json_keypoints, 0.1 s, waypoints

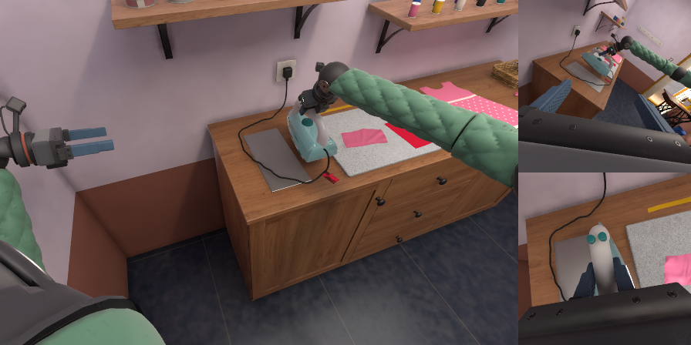R 943 223 171, 38 38 -84, 71 -71 0, 29. L 427 550 329, 80 -55 -22, -47 -82 33, 110. Camera 136 39 731, 62 28 -73, 41 -91 0
{"right": {"points": [897.0, 177.3, 271.8, 925.5, 240.7, 171.0, 960.4, 205.8, 171.0]}, "left": {"points": [330.2, 615.9, 355.7, 396.0, 496.4, 350.1, 457.2, 602.8, 307.4]}}

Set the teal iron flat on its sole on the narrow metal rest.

{"right": {"points": [868.6, 197.4, 281.6, 907.7, 251.6, 181.4, 922.2, 237.1, 181.4]}, "left": {"points": [330.4, 616.3, 355.4, 396.1, 496.8, 349.8, 457.4, 603.2, 307.2]}}
